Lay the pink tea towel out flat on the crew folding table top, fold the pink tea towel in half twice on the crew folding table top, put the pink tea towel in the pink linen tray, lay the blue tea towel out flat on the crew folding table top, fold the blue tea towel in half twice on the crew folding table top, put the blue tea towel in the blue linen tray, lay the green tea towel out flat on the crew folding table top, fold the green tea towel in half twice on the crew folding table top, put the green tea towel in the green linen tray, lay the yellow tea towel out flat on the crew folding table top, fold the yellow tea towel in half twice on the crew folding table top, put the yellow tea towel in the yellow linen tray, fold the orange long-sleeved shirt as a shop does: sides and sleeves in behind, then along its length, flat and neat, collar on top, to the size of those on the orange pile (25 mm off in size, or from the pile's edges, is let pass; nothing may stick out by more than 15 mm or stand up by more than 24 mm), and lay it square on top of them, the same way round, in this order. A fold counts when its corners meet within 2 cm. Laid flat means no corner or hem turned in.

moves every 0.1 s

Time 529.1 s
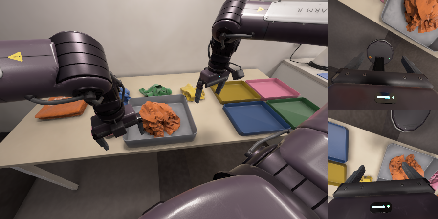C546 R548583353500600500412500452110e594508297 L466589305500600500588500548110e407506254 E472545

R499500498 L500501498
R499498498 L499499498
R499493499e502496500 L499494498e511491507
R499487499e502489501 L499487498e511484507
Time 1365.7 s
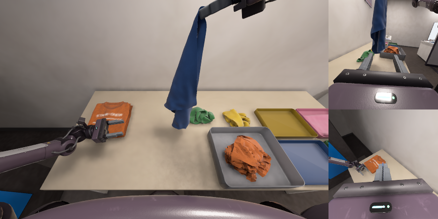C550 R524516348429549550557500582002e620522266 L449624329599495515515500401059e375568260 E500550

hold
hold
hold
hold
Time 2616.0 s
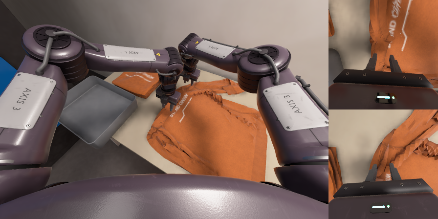C555 R539629397516595527586500449036e558545315 L504629347500600500586500449036e442535314 E500555

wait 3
L499502501
hold
R499503503 L498503502
R499503504 L497503503
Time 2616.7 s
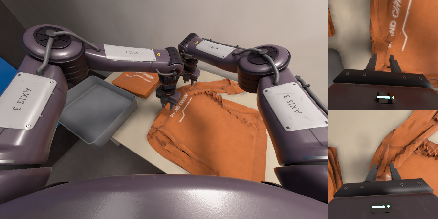C555 R539629397516595527586500449036e558545316 L504629347500600500586500449036e442535314 E500555

hold
hold
hold
hold
R500505502 L500505501
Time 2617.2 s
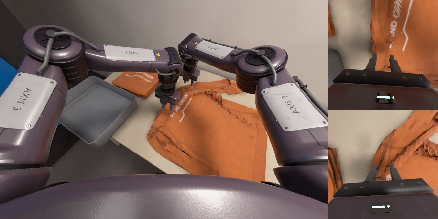C555 R539630398516595527586500449036e557545316 L504629347500600500586500449036e442535314 E500555

R501509504500501500504 L500510500
R504517506500504501500 L500518499
R507523508501505501500 L500525499
R508526509501505501500 L501528499
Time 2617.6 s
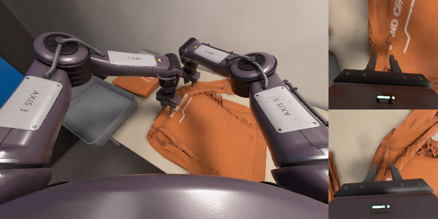C555 R541636400516595527583502445040e555550316 L504636347500600500586500449036e443539315 E500555

R507524508501505501500 L502526499
R504519506 L501521500
R501515503500501500500 L500516500
R500513502 L498513501
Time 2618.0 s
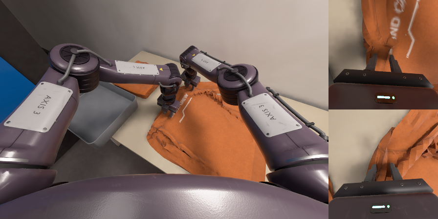C555 R543644401516595527581503441040e549558315 L505645346500600500586500449036e445545315 E500555

R499511503500500500503 L498511501
R499508502 L499508501
R498505502500500500497 L499506501
R499504502
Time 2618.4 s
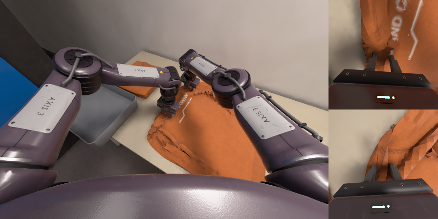C555 R543647402516595527581503441040e547560314 L505648347500600500586500449036e446547315 E500555

hold
hold
hold
hold
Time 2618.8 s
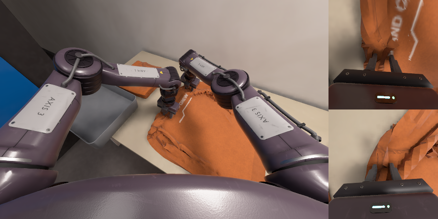C555 R543647402516595527581503441037e547561314 L505648347500600500586501449036e446547315 E500555

hold
hold
hold
R499502502500500500504
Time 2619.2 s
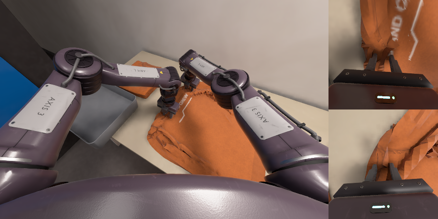C555 R543647402516595527581503441037e547561314 L505648347500600500586501449036e446547315 E500555

hold
hold
hold
R499501502500500500490 L499502500500500500494
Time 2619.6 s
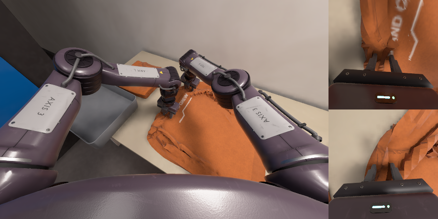C555 R543647402516595527581503441041e547560314 L505648347500600500586501449036e446547315 E500555

R499501502500500500490 Le506495499
R500502502500500500490
hold
hold
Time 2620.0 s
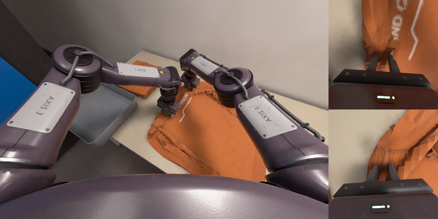C555 R544646402516595527581504441031e548560315 L505647346499600501586501449030e446545315 E500555

hold
R498502502500500500496 L500502501499500500495
L499502501
R498502502499500500491 L499503502500500499495
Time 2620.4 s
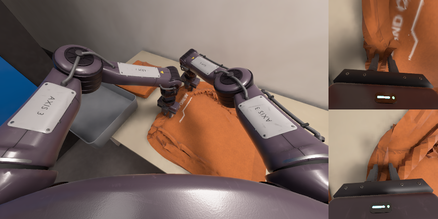C555 R543646402515595527581504441031e549560315 L505647347499600500586501449025e446545315 E500555

R498501503 L498503502
R497501503500500499495 L498502502500500500495
R498502503 L498502502
R498503503500500500494 L498502502500500500495
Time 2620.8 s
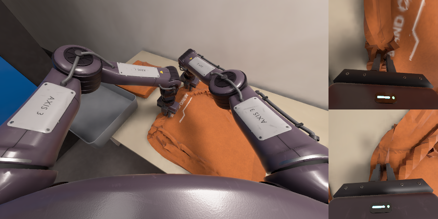C555 R543646402516595527581503441017e545561314 L504647347499600500586501449015e446545315 E500555

R498503503 L497502502
R498502503500500500497 L497502502500500500497
R497501504e498498500 L497502502
R498501504500500500495e498498500 L497502502500500500495
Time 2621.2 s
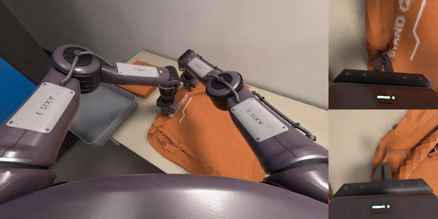C555 R542647403516595527581503441005e543562314 L504647347499600500586501449006e446545315 E500555

R498502504e500498500
Re501498501 L498503501
R498502503e501498501 L498502501
R497502503e502498501 L497502502
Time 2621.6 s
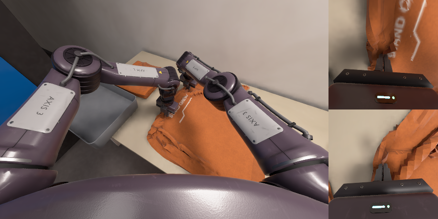C555 R542647403515595527581504441002e542562313 L503648348499600501586501449002e445545315 E500555

Re502498501
hold
hold
L499503501
hold
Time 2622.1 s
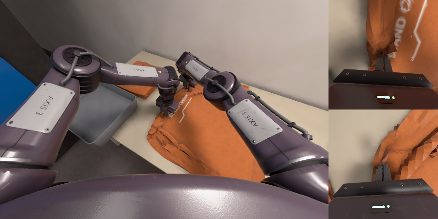C555 R541647403515595527581504441002e542562313 L503648348499600501586501449002e445545315 E500555

hold
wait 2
R499503503
hold
hold
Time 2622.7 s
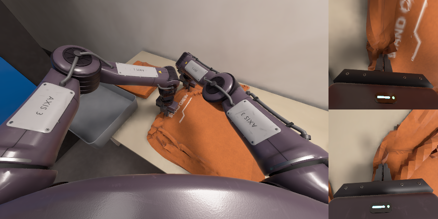C555 R542647403515595527581504441002e541563313 L503648348499600501586501449002e445545315 E500555

R499502503
hold
hold
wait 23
R497499503 L498498501
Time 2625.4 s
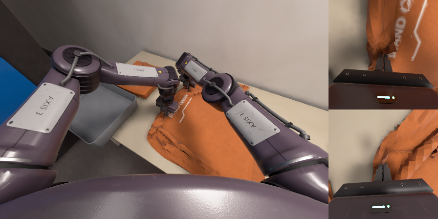C555 R542647404515595527581504441002e541563313 L503648348499600501586501449002e445545315 E500555

R496495503501499501500e510491504 L496493502500500501500
R494487502502496502500e529481507 L494485502501500502500
R492479503502494502500e538474508 L494477502502501503500
R489473505503493502500e536472505 L493473502502502504500
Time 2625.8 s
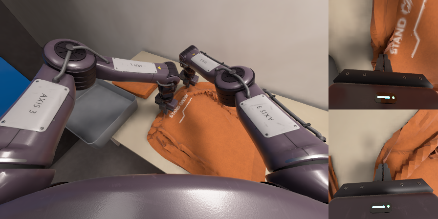C555 R540641404512594530583507445002e550556315 L501641348497600503586504449002e444540315 E500555

R488473504504491502500e532475502 L490471502501504504500e501478497
R487471504504489501500 L488470503501508504500
R486471504504488500500 L489471503501512504500
R486474502504487498500 L489474501500514504500
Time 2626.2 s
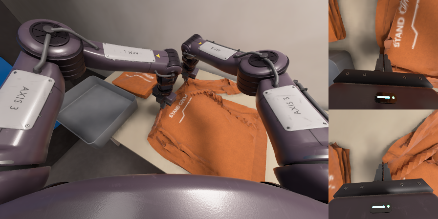C555 R534628405506593537591511459002e560547315 L497628349491599505579510439002e442531313 E500555

R486472502504486497500 L490472502500515504500e504471491
R488474501503485496500 L492475500499516504500e508468489
R491476500502485495500 L494477498499517504500e507472489
R493477498501484494500 L494478497499518503500e504477490
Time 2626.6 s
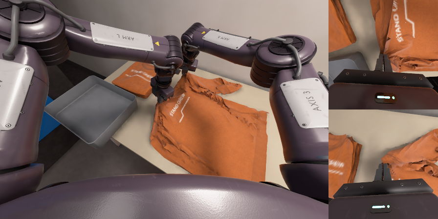C555 R530615405502590543598507481002e564538314 L494615349487599508561514422002e442519309 E500555

R493478497500484494500 L494478497498518503500
R493479498500484494500 L494479497498517503500
R494482498500486494500 L495481497498515502500
R495487499500490496500 L496486498498511502500
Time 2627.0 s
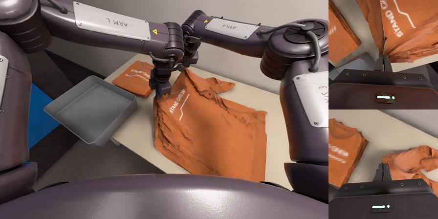C555 R527605404500590544600498504002e565531313 L492605347485599509539514409002e441512306 E500555

R496493500500493497500 L497491499499507501500
R498498501 L498497501500504501500
hold
hold
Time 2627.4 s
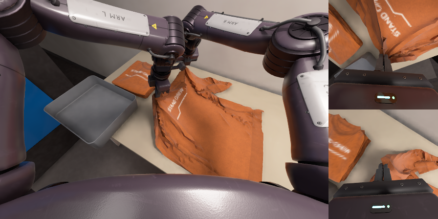C555 R527603403500590544599495510002e565530313 L491603347484598509532514406002e441510304 E500555

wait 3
R499501500
hold
hold
R499501501
hold
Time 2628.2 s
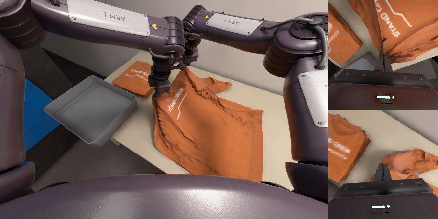C555 R526603403500590544599495510002e565529312 L491603347484598509532514406002e441510304 E500555

hold
hold
R499500501500498499500 L499500500499502500500
R499499500500495498500 L499498500499505500500
R499496499499491495500 L500496500499509500500
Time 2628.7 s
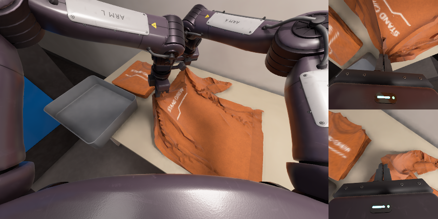C555 R527602402500590544599493515002e566529312 L491602346485598509527513405002e441510304 E500555

R499494499499488493500 L500494499498513500500
R498492498499486492500 L500492499497516501500
R498492497499485492500 L501491499497517501500
R499491498499484492500 L501492498498517501500e507488492
